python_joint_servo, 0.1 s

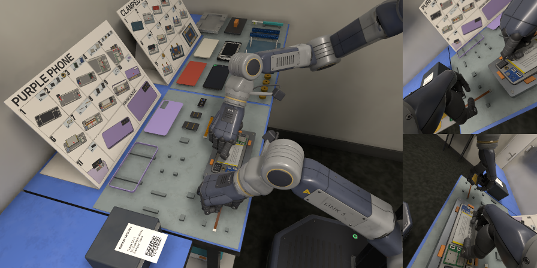R joints 31 44 -75 86 64 -67 -39, 450 5 28, 2 0 -100, 15 99 0, 23, tips 16 18 107, 17 69 108, 7 44 74, -10 41 66, -21 39 60. L joints -5 -2 1 116 -3 -77 5, 432 181 34, 0 0 -100, -100 -2 0, 7, tips 18 -31 106, 18 -62 108, 6 -44 74, -10 -40 66, -21 -39 60. Torso joints 580. Base. Camera 346 537 636, 23 -67 -71, -95 -30 -3
right.servo_j([0.533, 0.769, -1.303, 1.508, 1.124, -1.176, -0.681])
right.gripper.move(0.023)
right.move_thumb(0.016, 0.018, 0.107)
right.move_index(0.017, 0.069, 0.108)
right.move_middle(0.007, 0.044, 0.074)
right.move_ring(-0.010, 0.041, 0.066)
right.move_little(-0.021, 0.039, 0.060)
left.servo_j([-0.096, -0.030, 0.025, 2.026, -0.057, -1.349, 0.084])
left.gripper.move(0.007)
left.move_thumb(0.018, -0.031, 0.106)
left.move_index(0.018, -0.062, 0.108)
left.move_middle(0.006, -0.044, 0.074)
left.move_ring(-0.010, -0.040, 0.066)
left.move_little(-0.021, -0.039, 0.060)
torso.move(0.580)
base.move(0.000, 0.000, 0.000)

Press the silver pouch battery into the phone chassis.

right.servo_j([0.537, 0.755, -1.306, 1.501, 1.116, -1.170, -0.671])
right.gripper.move(0.017)
right.move_thumb(0.017, 0.023, 0.107)
right.move_index(0.018, 0.064, 0.108)
right.move_middle(0.007, 0.044, 0.075)
left.gripper.move(0.006)
left.move_thumb(0.018, -0.032, 0.106)
left.move_middle(0.006, -0.044, 0.075)
left.move_ring(-0.010, -0.040, 0.067)
